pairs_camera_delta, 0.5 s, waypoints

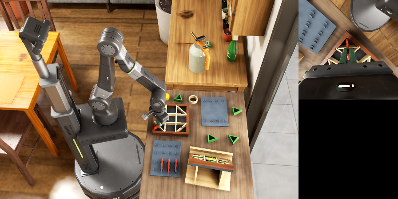R 55 132 1735, 6 60 80, -64 -59 49, 5. Base. Camera 2343, -6 -60 -79

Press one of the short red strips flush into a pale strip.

position x=+1 y=+4 z=+4 grip=-5 | base forward=+0 left=+0 turn_left=+0.0
